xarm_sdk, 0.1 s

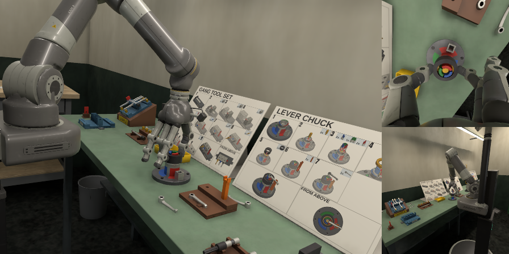R 410 -206 84, 0 -1 -100, -99 -14 0, 52, tips 0 -39 176, 30 103 173, 0 37 178, -30 95 177. Base. Camera -191 -857 390, 69 68 -24, 71 -69 12
arm.set_servo_cartesian([409.7, -205.5, 83.9, 179.8, -0.6, -82.2])
arm.set_gripper_position(291)
arm.move_thumb(0.0, -38.5, 175.7)
arm.move_index(30.3, 103.1, 173.3)
arm.move_middle(0.0, 36.9, 177.8)
arm.move_ring(-30.3, 94.6, 176.6)
base.move(0.0, 0.0, 0.0)

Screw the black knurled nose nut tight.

arm.set_servo_cartesian([409.4, -205.4, 83.9, 179.8, -0.6, -109.2])
arm.set_gripper_position(208)
arm.move_thumb(0.0, -20.8, 171.6)
arm.move_index(30.3, 108.1, 169.8)
arm.move_middle(0.0, 9.4, 169.7)
arm.move_ring(-30.3, 94.2, 176.7)
